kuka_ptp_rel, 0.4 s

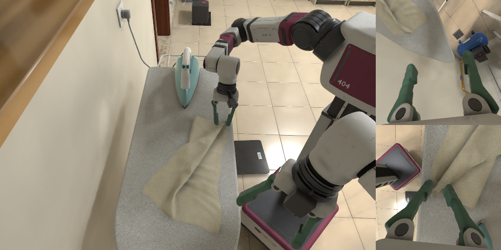R joints -12 68 119 -109 73 -17, 310 -318 913, 23 19 -95, 63 -78 0, 26. L joints 88 13 41 -155 107 -149, 620 47 1175, 29 -16 -94, -19 96 -22, 100. Torso joints 790. Camera 858 88 1642, -45 -49 -75, -74 68 0

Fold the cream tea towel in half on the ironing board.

R: PTP_REL {A1 -0.28, A2 2.10, A3 5.64, A4 0.18, A5 0.09, A6 5.81}
L: PTP_REL {A1 0.03, A2 0.00, A3 -0.15, A4 -0.01, A5 -0.09, A6 -0.05}
